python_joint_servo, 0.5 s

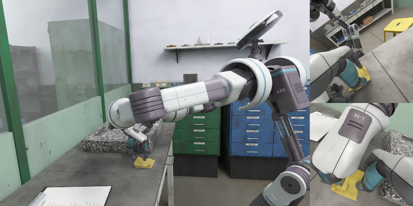R joints 89 -18 -88 76 53 -69 55, 478 508 874, -30 1 -95, 69 69 -21, 28, tips 21 25 153, 22 91 155, 9 54 93. L joints 48 87 -42 103 114 -96 -123, 418 554 897, -3 3 -100, 72 70 0, 22, tips 21 -28 153, 22 -88 155, 9 -54 92. Torso joints 473. Camera -533 1104 1401, 80 -56 -19, -58 -81 -4
right.servo_j([1.559, -0.309, -1.535, 1.331, 0.925, -1.202, 0.957])
right.gripper.move(0.028)
right.move_thumb(0.021, 0.025, 0.153)
right.move_index(0.022, 0.091, 0.155)
right.move_middle(0.009, 0.054, 0.093)
left.servo_j([0.843, 1.521, -0.731, 1.791, 1.986, -1.674, -2.143])
left.gripper.move(0.022)
left.move_thumb(0.021, -0.028, 0.153)
left.move_index(0.022, -0.088, 0.155)
left.move_middle(0.009, -0.054, 0.092)
torso.move(0.473)

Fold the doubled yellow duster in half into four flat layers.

right.servo_j([1.543, -0.283, -1.555, 1.381, 0.871, -1.177, 0.993])
right.move_index(0.021, 0.091, 0.155)
left.gripper.move(0.023)
left.move_thumb(0.022, -0.027, 0.153)
left.move_index(0.022, -0.087, 0.155)
